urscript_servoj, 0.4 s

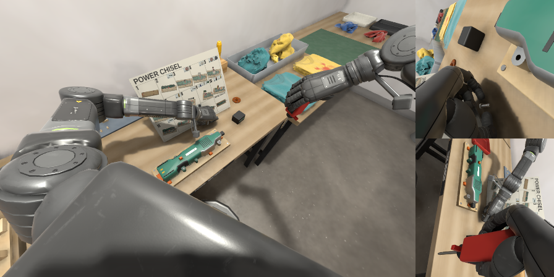R joints 87 36 -76 83 -63 78 94, 498 -92 253, 31 16 -94, -56 82 -5, 36, tips 6 20 124, 21 68 126, 4 73 126, -13 67 122, -28 63 109. L joints 58 58 -88 104 31 -33 22, 486 240 -1, 28 19 -94, -70 71 -7, 11, tips 17 -29 107, 18 -65 108, 6 -44 74, -10 -41 66, -21 -39 59. Torso joints 374. Base. Head 26 57. Camera 56 31 593, 48 23 -84, 43 -90 0
servoj([1.5222, 0.6316, -1.3256, 1.4484, -1.1049, 1.3549, 1.6460]) # right
rq_move(160) # right
set_thumb([0.006, 0.020, 0.124]) # right
set_index([0.021, 0.068, 0.126]) # right
set_middle([0.004, 0.073, 0.126]) # right
set_ring([-0.013, 0.067, 0.122]) # right
set_little([-0.028, 0.063, 0.109]) # right
servoj([1.0097, 1.0134, -1.5415, 1.8122, 0.5485, -0.5796, 0.3851]) # left
rq_move(226) # left
set_thumb([0.017, -0.029, 0.107]) # left
set_index([0.018, -0.065, 0.108]) # left
set_middle([0.006, -0.044, 0.074]) # left
set_ring([-0.010, -0.041, 0.066]) # left
set_little([-0.021, -0.039, 0.059]) # left
set_torso([0.374])
set_base([0.000, 0.000, 0.0000])
set_head([0.4496, 1.0001])

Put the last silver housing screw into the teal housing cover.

servoj([1.5235, 0.6313, -1.3250, 1.4475, -1.1043, 1.3559, 1.6461]) # right
rq_move(200) # right
set_thumb([0.014, 0.060, 0.111]) # right
set_index([0.020, 0.047, 0.118]) # right
set_middle([0.004, 0.058, 0.121]) # right
set_ring([-0.012, 0.061, 0.120]) # right
set_little([-0.027, 0.063, 0.109]) # right
servoj([1.0078, 1.0096, -1.5419, 1.8077, 0.5473, -0.5783, 0.3853]) # left
rq_move(246) # left
set_thumb([0.018, -0.034, 0.106]) # left
set_index([0.018, -0.060, 0.108]) # left
set_base([0.000, 0.000, -0.0002])
